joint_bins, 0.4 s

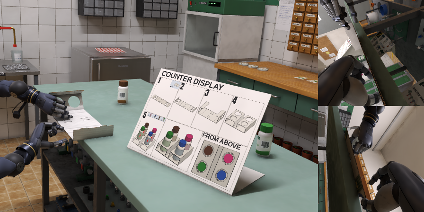R joints -14 33 -29 109 17 28 -50, 452 -115 5, 99 13 -10, -4 77 64, 20, tips 16 22 124, 15 71 125, 6 43 74, -10 40 66, -21 39 59. L joints 19 41 -49 119 10 -31 -43, 527 83 11, 92 2 -40, -1 100 2, 20, tips 14 -23 124, 14 -71 125, 6 -43 74, -10 -40 66, -22 -39 59. Torso joints 681. Base. Camera 138 -1373 510, 47 83 -29, 88 -47 6

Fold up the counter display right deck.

153 129 121 115 126 114 124 53 128 128 128 128 128 128 128 128 128 128 128 128 128 128 128 127 128 128 129 127 128 128 51 128 128 128 128 128 128 128 128 128 128 128 128 128 128 128 128 128 128 128
